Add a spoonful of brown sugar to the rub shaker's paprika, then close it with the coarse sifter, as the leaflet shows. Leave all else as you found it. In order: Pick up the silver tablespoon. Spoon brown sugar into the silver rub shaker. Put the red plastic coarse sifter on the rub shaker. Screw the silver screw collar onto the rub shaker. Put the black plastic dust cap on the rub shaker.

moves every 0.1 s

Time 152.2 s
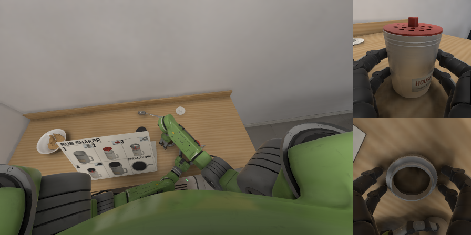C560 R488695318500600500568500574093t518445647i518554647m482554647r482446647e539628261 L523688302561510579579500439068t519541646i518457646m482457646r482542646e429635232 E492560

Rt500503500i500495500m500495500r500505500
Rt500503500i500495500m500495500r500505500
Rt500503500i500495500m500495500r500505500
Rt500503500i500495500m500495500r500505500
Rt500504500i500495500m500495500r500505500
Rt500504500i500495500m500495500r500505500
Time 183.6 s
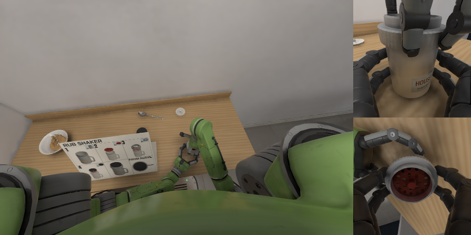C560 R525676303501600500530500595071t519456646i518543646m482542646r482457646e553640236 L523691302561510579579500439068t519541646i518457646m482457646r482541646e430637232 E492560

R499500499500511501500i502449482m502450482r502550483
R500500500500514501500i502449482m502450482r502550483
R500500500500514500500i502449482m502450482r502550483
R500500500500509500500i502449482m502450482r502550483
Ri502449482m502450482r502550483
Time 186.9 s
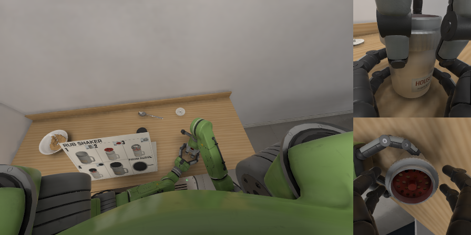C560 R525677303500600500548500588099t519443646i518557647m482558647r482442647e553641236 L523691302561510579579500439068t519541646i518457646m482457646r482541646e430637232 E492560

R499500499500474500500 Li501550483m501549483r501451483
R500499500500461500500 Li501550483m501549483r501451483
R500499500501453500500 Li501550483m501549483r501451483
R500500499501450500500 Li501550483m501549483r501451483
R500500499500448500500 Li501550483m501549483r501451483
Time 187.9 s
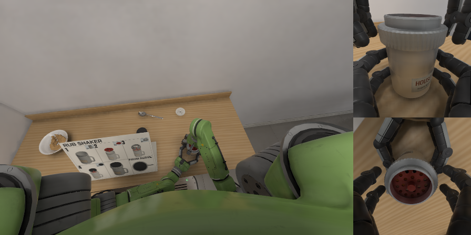C560 R524677303500600500410500543099t519443646i518557647m482558647r482442647e553636235 L523691302561510579579500439068t519541646i518457646m482457646r482541646e430637232 E492560

R500499499500460500500 Li501550483m501549483r501451483
R500499499500472500500e501493497 Li501550483m501549483r501451483
R500499499500484500500 Li501550483m501549483r501451483
Li501550483m501549483r501451483
Li501550483m501549483r501451483
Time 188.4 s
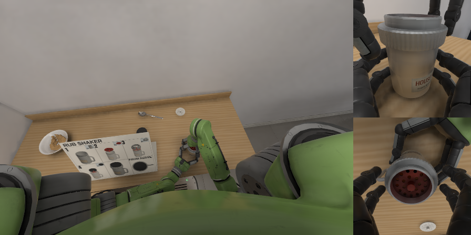C560 R524677303500600500400500499099t519443646i518557647m482558647r482442647e554634234 L523691302561510579579500439068t519541646i518457646m482457646r482541646e430637232 E492560

R500500500 Li501550483m501549483r501451483
Rt499503500i500499500 Li501550483m501549483r501451483
Rt499507500i500495500m500496500r500504500 Li501550483m501549483r501451483
Li501550483m501549483r501451483
Rt500503500i500495500m500496500r500505500 Li501550483m501549483r501451483
Ri500495500m500496500r500505500 Li501550483m501549483r501451483
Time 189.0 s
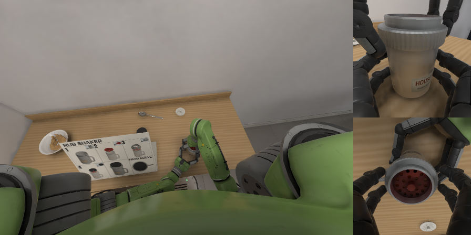C560 R524677303500600500400500499088t518449646i518552647m482554647r482446647e554634234 L523691302561510579579500439068t519541646i518457646m482457646r482541646e430637232 E492560

Ri500495500m500496500r500505500 Li501550483m501549483r501451483
Rt500501500i500495500m500496500r500505500 Li501550483m501549483r501451483
Rt500502500i500495500m500496500r500505500 Li501550483m501549483r501451483
Rt500503500i500495500m500496500r500505500 Li501550483m501549483r501451483
Rt500503500i500495500m500496500r500505500 Li501550483m501549483r501451483
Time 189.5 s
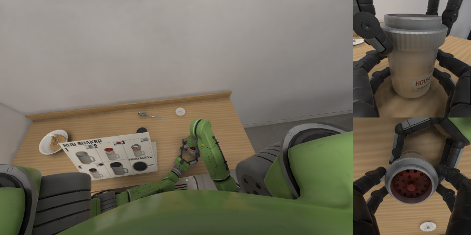C560 R524677303500600500400500499078t518451646i518545647m482548647r482453647e554634234 L523691302561510579579500439068t519541646i518457646m482457646r482541646e430637232 E492560

Rt500504500i500495500m500495500r500501500 Li501550483m501549483r501451483
Ri500499500r500499500 Li501550483m501549483r501451483
Rt500503500m500495500 Li501550483m501549483r501451483
Rt500499500m500495500 Li501550483m501549483r501451483
Rt500502500i500497500m500497500r500503500 Li501550483m501549483r501451483
Rt500517499i500476497m500477497r500525498 Li501550483m501549483r501451483
Rt500531495i500458489m500459489r500543490 Li501550483m501549483r501451483
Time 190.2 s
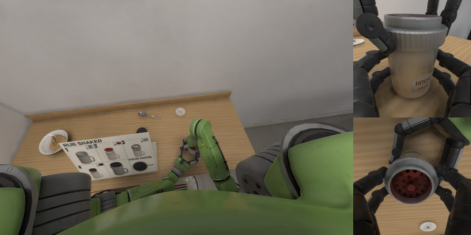C560 R524677303500600500400500499071t518455647i518542647m482543647r482455647e554634234 L523691302561510579579500439068t519541646i518457646m482457646r482541646e430637232 E492560

Rt500538491i500449482m500449482r500552483 Li501550483m501549483r501451483
Li501550483m501549483r501451483
Li501550483m501549483r501451483
Rr500550484 Li501550483m501549483r501451483
Ri500450481 Li501550483m501549483r501451483
Li501550483m501549483r501451483
Li501550483m501549483r501451483
Li501550483m501549483r501451483
Li501550483m501549483r501451483
Li501550483m501549483r501451483
Li501550483m501549483r501451483
Li501550483m501549483r501451483
Li501550483m501549483r501451483
Li501550483m501549483r501451483
Li501550483m501549483r501451483
Li501550483m501549483r501451483
Li501550483m501549483r501451483
R500499500500505500500 Li501550483m501549483r501451483
R500499500500513500500 Li501550483m501549483r501451483
R500500500500518500500 Li501550483m501549483r501451483
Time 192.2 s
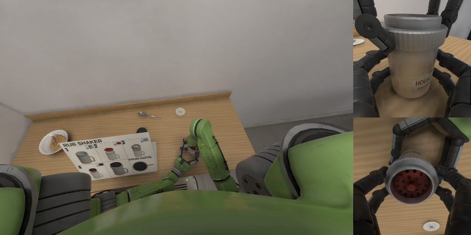C560 R524677303500600500400500507069t519456646i518542646m482542647r482456646e554634234 L523691302561510579579500439068t519541646i518457646m482457646r482541646e430637232 E492560

R500500500500520500500 Li501550482m501549482r501451483
R500500500501520500500 Li501550483m501549483r501451483
R500500500501519500500 Li501550483m501549483r501451483
R500500500500514500500 Li501550483m501549483r501451483
Li501550482m501549482r501451483
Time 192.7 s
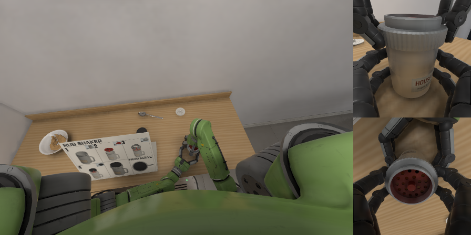C560 R524677303500600500408500539069t519456646i518542646m482542647r482456646e554635235 L523691302561510579579500439068t519541646i518457646m482457646r482541646e430637232 E492560

Li501550483m501549483r501451483
Li501550483m501549483r501451483
Li501550483m501549483r501451483
R500499499500504500500 Li501550483m501549483r501451483
R500499499500510500500 Li501550482m501549482r501451483
R500500500501514500500 Li501550483m501549483r501451483
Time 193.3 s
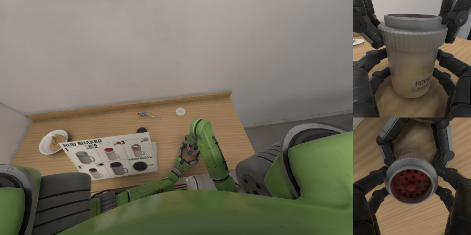C560 R524677303500600500411500545069t519456646i518542646m482542647r482456646e553636235 L523691302561510579579500439068t519541646i518457646m482457646r482541646e430637232 E492560

R500500500501515500500 Li501550483m501549483r501451483
R500500499500510500500 Li501550483m501549483r501451483
R500499499500505500500 Li501550483m501549483r501451483
Li501550483m501549483r501451483
Li501550483m501549483r501451483
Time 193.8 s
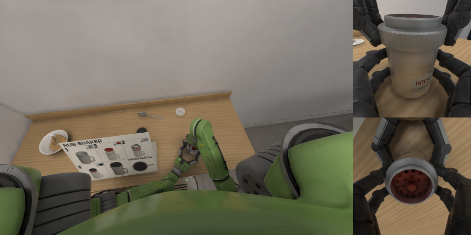C560 R524677303500600500419500558069t519456646i518542646m482542647r482456646e554636235 L523691302561510579579500439068t519541646i518457646m482457646r482541646e430637232 E492560

R500500500 Li501550483m501549483r501451483
R500500500500504500500 Li501550483m501549483r501451483
R500500500500510500500 Li501550482m501549482r501451483
R500500499500514500500 Li501550482m501549482r501451483
R500500499500514500500t499535491i501450482m501450482r501550484 Li501550483m501549483r501451483
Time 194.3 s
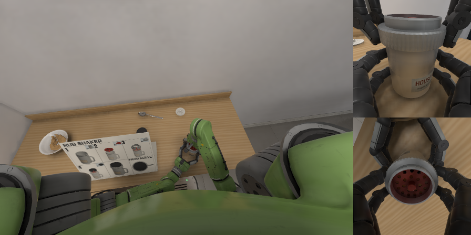C560 R525677303500600500427500569069t519456646i518542646m482542647r482456646e553637235 L523691302561510579579500439068t519541646i518457646m482457646r482541646e430637232 E492560

R500500500500511500500i501450482m501450482r501550484 Li501550483m501549483r501451483
Ri501450482m501450482r501550484 Li501550482m501549482r501451483
Ri501450482m501450482r501550484 Li501550482m501549482r501451483
Ri501450482m501450482r501550484 Li501550482m501549482r501451483
Ri501450482m501450482r501550484 Li501550482m501549482r501451483
R500500499500505500500i501450482m501450482r501550484 Li501550482m501549482r501451483
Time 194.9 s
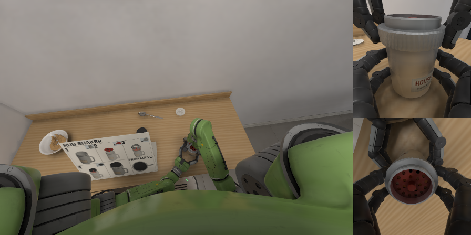C560 R525677303500600500432500573069t519456646i518542646m482542647r482456646e553637235 L523691302561510578579500438068t519541646i518457646m482457646r482541646e430637232 E492560

R500500499500511500500i501450482m501450482r501550484 Li501550482m501549482r501451483
R500500500501515500500i501450482m501450482r501550484 Li501550482m501549482r501451483
R500499500501515500500i501450482m501450482r501550484 Li501550482m501549482r501451483
R500499500500511500500i501450482m501450482r501550484 Li501550482m501549482r501451483
Ri501450482m501450482r501550484 Li501550482m501549482r501451483
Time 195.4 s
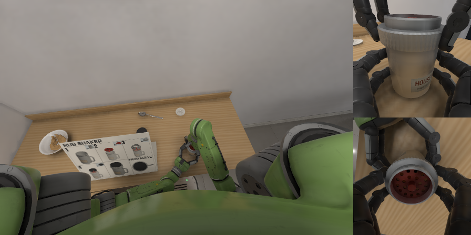C560 R525677303500600500446500584069t518456646i518542646m482542647r482456646e553638235 L523691302562510578578500437068t519541646i518457646m482457646r482541646e430637232 E492560

Ri501450482m501450482r501550484 Li501550482m501549482r501451483
R500500500501503500500i501450482m501450482r501550484 Li501550482m501549482r501451483
Ri501450482m501450483r501550484 Li501550482m501549482r501451483
Ri501450482m501450482r501550484 Li501550482m501549482r501451483
Ri501450482m501450482r501550484 Li501550482m501549482r501451483
R500499500500505500500i501450482m501450482r501550484 Li501550482m501549482r501451483
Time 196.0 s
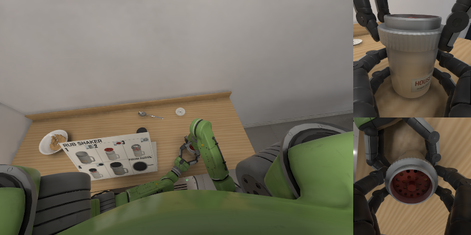C560 R525677303500600500447500585069t518456646i518542646m482542647r482456646e553638235 L523691302563510577578500437068t519541646i518457646m482457646r482541646e429637232 E492560

R500499500500509500500i501450482m501450482r501550484 Li501550482m501549482r501451483
R500500501500512500500i501450482m501450482r501550484 Li501550482m501549482r501451483
R500500501501512500500i501450482m501450483r501550484 Li501550482m501549482r501451483
R500500500501510500500i501450482m501450483r501550484 Li501551482m501549482r501451483
Ri501450482m501450482r501550484 Li501551482m501549482r501452483
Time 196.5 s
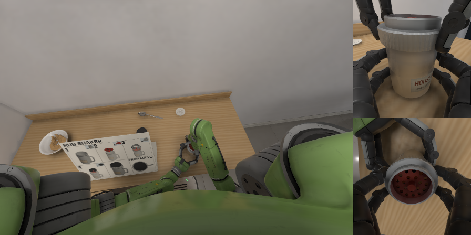C560 R525677303500600500458500591069t518456646i518541646m482542647r482456646e553638235 L523691302563510577577500437068t519541646i518457647m482457646r482541646e429637232 E492560

Ri501450482m501450482r501550484 Li501551482m501549482r501452483
Ri501450482m501450482r501550484 Li501551482m501550482r501452483
Ri501450482m501450482r501550484 Li501551482m501550482r501452484
R500499501500506500500i501450482m501450483r501550484 Li501551482m501550482r501452484
R500499501500510500500i501450482m501450483r501550484 Li501551482m501550482r501452484
R500499501501513500500i501450482m501450482r501550484 Li501551482m501550482r501452484
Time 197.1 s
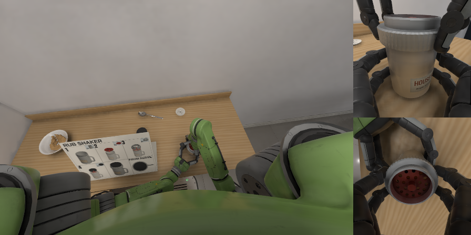C560 R525677303500600500462500593069t518456646i518541646m482542647r482456646e553638236 L523691301563510577577500436068t519541646i518457647m482457646r482541646e429637231 E492560

R500500500501514500500i501450482m501450482r501550484 Li501551481m501550481r501452483
R500500500501511500500i501451482m501450482r501550484 Li501552481m501550481r501452484
Ri501451482m501450483r501550484 Li501551481m501550481r501453484
Ri501451482m501450482r501550484 Lt499467492i501551482m501550482r501453485
R500499501i501451482m501450482r501550484 Li501551482m501550482r501453485
Rt500532493i501455485m501454486r501546487 Li501551481m501550481r501453484
